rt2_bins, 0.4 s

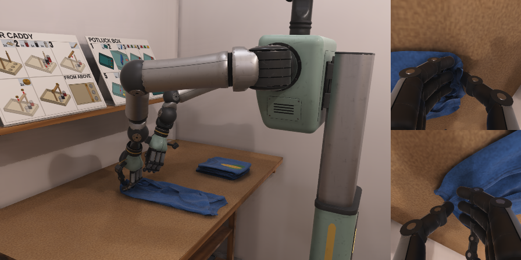R 626 -25 873, 24 20 -95, -85 51 -11, 5, tips 0 -12 145, 23 10 146, 0 11 147, -23 11 147. L 646 104 843, 34 -11 -93, 94 4 34, 7, tips 0 13 145, 23 -11 147, 0 -11 146, -23 -11 147. Base. Camera -193 1138 1363, 45 -86 -22, -88 -47 4

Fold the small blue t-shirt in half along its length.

0 110 126 141 112 125 163 229 128 126 128 128 130 128 128 130 128 128 130 128 114 130 153 128 132 128 224 128 131 128 128 125 128 128 125 128 128 125 128 128 128 128
